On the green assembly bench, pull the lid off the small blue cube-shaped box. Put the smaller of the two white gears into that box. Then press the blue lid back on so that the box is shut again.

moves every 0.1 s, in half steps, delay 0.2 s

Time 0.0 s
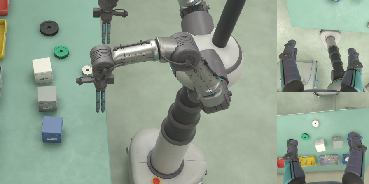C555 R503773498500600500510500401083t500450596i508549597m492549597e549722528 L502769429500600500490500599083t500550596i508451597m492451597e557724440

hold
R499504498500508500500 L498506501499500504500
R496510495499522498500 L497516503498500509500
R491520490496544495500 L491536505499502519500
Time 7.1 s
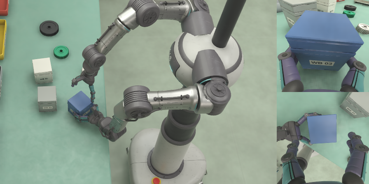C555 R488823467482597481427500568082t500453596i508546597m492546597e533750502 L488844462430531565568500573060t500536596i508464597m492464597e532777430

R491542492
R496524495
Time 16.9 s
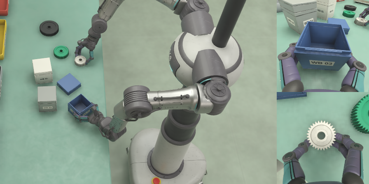C555 R483849525466587464428500569037t500474596i508524597m492520596e529768556 L488844462430531565568500573060t500536596i508464597m492464597e532777430

R519440465503502497500 L502474501
R535430442513502488500 L505460503499502502500
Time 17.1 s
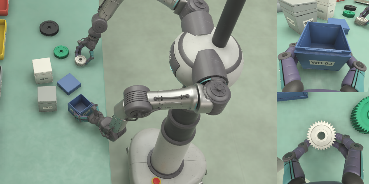C555 R483847524466587464428500569037t500474596i508524597m492520597e529767556 L488844462430531565568500573060t500536596i508464597m492464597e532777430

R547434424527504478500 L506460507489502512500
R554446414541508468500e512414340 L509470508474500524500e498468530
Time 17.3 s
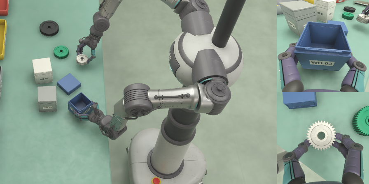C555 R486840519467588466428500570037t500474596i508524597m492520597e529760553 L488841462430531565568500573060t500536596i508464597m492464597e532775430

R559454408547510461500e528444336 L509480510464500533500
R560458406550510458500t500515497i500484497 L509486510461500538500
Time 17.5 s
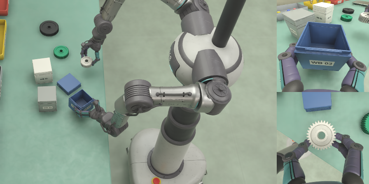C555 R491833511475594477429499571036t500474596i508524597m492520597e528748539 L489837463429531563568509573060t500536596i508464597m492464597e532770431

R552462406545508460500m500492498 L512488511461500538500
R535468411538506466500e513528421 L514486513461500536500e501494525
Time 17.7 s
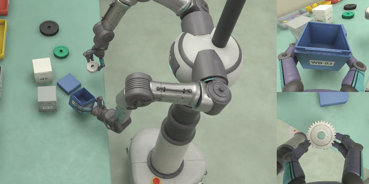C555 R498828501489599496432496573036t500474596i508524597m492519597e531742522 L490835464425530559566528570060t500536596i508464597m492464597e531768435

R512476426528504475500e496540456 L512486513462500536500e504496513
R488484443e486544479 L510490512468500532500e499502504
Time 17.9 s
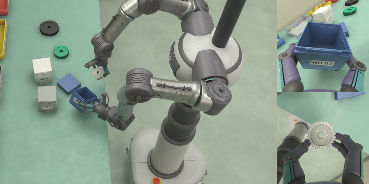C555 R503825492503599512433493574036t500474596i508525597m492519596e535741508 L491834465421527555561546565060t500536596i508464597m492464597e532767439

R476490459e485538492 L509492508476500524500e500504500
R480494474e489528497 L506494505484500515500e501500502
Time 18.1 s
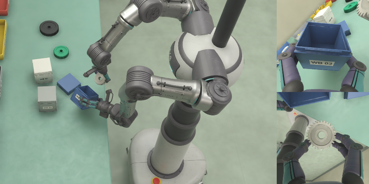C555 R503822484511597520434492574036t500474596i508524597m492519596e535746503 L492832466418524551554562557060t500536596i508465597m492465597e532766441

R488496487e493516498 L503496503490500509500
Re494508502
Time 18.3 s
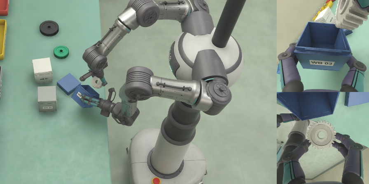C555 R500821480511597521434492574036t500474596i508524597m492519596e533750502 L493832467416522549548570552060t500536596i508465597m492465597e532767441

hold
Rt500514498i500485497m500494499
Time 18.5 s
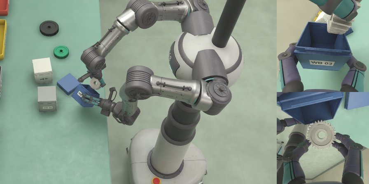C555 R499821479511597521434492574036t500474596i508524597m492519596e532752501 L493831467415521549547573550060t500536596i508465597m492465597e532767441

hold
R499508496t500514497
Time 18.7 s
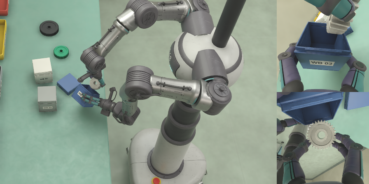C555 R499821479511597521434492574036t500474596i508524597m492519596e532752502 L493831467415521549547573550060t500536596i508465597m492465597e532767442

R493520490
R490526486e486540496
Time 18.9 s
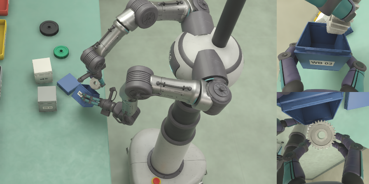C555 R499821479511597521434492574036t500474596i508525597m492519596e532752502 L493831467415521549547573550060t500536596i508465597m492465597e532767442

R490522486e489538499
R491514492t500507499i500492499m500497499e493526498
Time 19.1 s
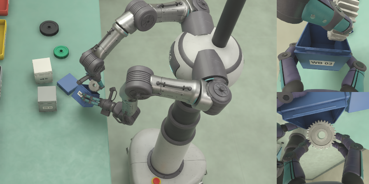C555 R498824478511597521433492574036t500474596i508525597m492519597e531755501 L493831467415521549547573550060t500536596i508465597m492465597e532767442

Rt500499500i500499500m500499500e496512499
Ri500501500m500501500
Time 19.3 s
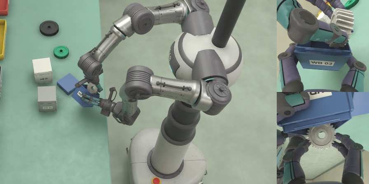C555 R497826477511597521434492574036t500474596i508525597m492519597e530759501 L493832467415521549547573550060t500536596i508465597m492465597e532767442

hold
Rt500500499i500501500m500502500
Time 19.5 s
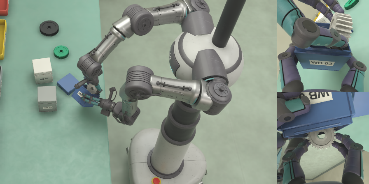C555 R497827476511597521434492574039t500472596i508525597m492519597e530760501 L493831467415521549547573550060t500536596i508465597m492465597e532767442

Rt500499500i500501500
Rt500495500i500505500m500508500 Li500532493m500532493
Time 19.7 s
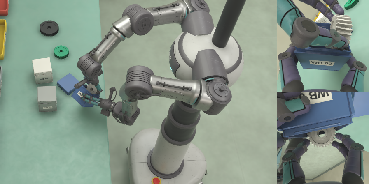C555 R497827476511597521434492574039t500473596i508526597m492520597e530761501 L493831467415521549547573550060t500536596i508465597m492465597e532767442

Rt500493500i500507499m500511500
Rt500496500i500505499
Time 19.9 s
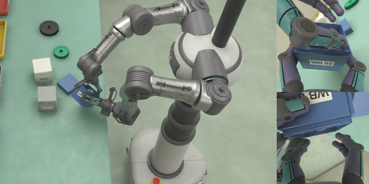C555 R497827476511597521434492574041t500472596i508526597m492521597e530760501 L493831467415521549547573550060t500536596i508465597m492465597e532767442

Ri500503500m500506500
Ri500501500
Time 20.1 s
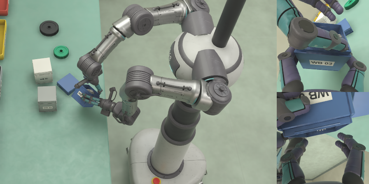C555 R497827476511597521434492574050t500468596i508531597m492528597e530760501 L493831467415521549547573550060t500536596i508465597m492465597e532767442

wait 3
R506496505
R511492509
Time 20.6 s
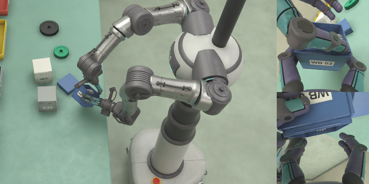C555 R497827476511597521434492574054t500467596i508532597m492532597e530760501 L493831467415521549547573550060t500536596i508465597m492465597e532767442

R518484520e498466523 L499500498505500494500
R521478529t500499500i500501500m500502500e499456534 L497502497511500488500t500463491i500531494m500531494
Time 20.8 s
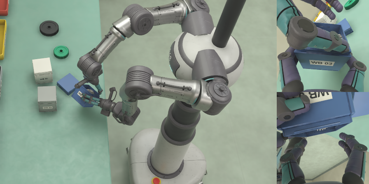C555 R497826477511597521434492574054t500467596i508532597m492532597e530760501 L493831467415521549547573550060t500536596i508465597m492465597e532767442

R506482536493498506500t500495500i500505500m500505500 L494506493522500481500
R482490538485496513500t500492500i500508500m500508500 L491510492530500473500
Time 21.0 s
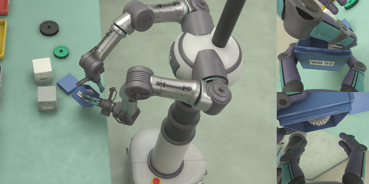C555 R499825479511597521434492574054t500467596i508532597m492532597e530756503 L493832467416522549548572551060t500536596i508465597m492465597e532767441

R453500540476494517500t500489500i500511500m500510500 L490510488533500470500
R432506538469492521500t500490500i500510500m500510500 L490510488534500467500
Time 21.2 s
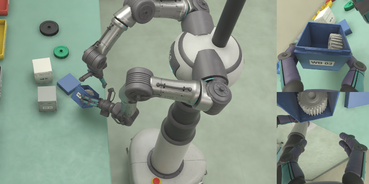C555 R500823482509598519433492574057t500466596i508534597m492534597e530751507 L492832467417523551552565556060t500536596i508464597m492464597e532767439

R424510539467492524500 L490512488534500467500
R424514539467492524500 L490512488534500467500
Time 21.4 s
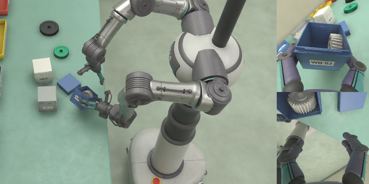C555 R495823486503599510432494573069t500459596i508540597m492540597e529749513 L491834465420526554559551563060t500536596i508464597m492464597e531767435

R433520534473494520500 L491512490536500467500
R447528526478496517500 L491514492535500469500
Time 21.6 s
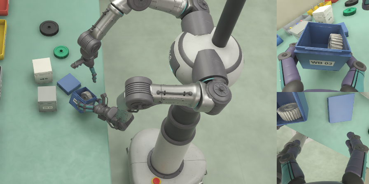C555 R487824490494600498430497572080t500454596i508546597m492545597e527751519 L490835464423529557564535568060t500536596i508464597m492464597e532768431

R469536515486498510500 L493520491524500476500
R489538505 L496524493513500486500
